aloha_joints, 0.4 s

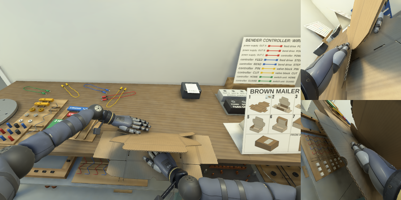R joints 41 41 -88 118 -15 -53 71, 450 -35 831, 37 13 -92, 78 50 38, 29, tips 55 104 74, 26 144 96, 4 153 102, -19 143 100, -40 123 85. L joints 61 30 -72 60 120 -60 -78, 598 94 869, 0 -27 -96, -6 96 -27, 28, tips 50 -105 74, 26 -144 97, 5 -153 102, -18 -145 97, -39 -119 90. Torso joints 731. Base. Camera 135 -1 1456, 79 -1 -61, -1 -100 0
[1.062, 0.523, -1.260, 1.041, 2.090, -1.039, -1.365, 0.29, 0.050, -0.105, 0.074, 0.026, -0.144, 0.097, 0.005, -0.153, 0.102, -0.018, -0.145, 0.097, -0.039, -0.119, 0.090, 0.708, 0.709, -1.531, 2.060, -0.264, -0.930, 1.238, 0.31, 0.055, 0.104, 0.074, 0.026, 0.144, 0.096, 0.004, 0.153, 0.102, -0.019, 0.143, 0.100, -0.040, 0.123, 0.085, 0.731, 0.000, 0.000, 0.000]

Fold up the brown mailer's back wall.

[1.099, 0.494, -1.246, 0.979, 2.048, -0.990, -1.290, 0.39, 0.069, -0.097, 0.076, 0.026, -0.143, 0.097, 0.005, -0.153, 0.102, -0.018, -0.144, 0.098, -0.039, -0.123, 0.085, 0.730, 0.701, -1.540, 2.041, -0.180, -0.947, 1.216, 0.15, 0.054, 0.104, 0.074, 0.025, 0.138, 0.102, 0.000, 0.145, 0.110, -0.018, 0.144, 0.095, -0.040, 0.123, 0.085, 0.730, 0.000, 0.000, 0.000]
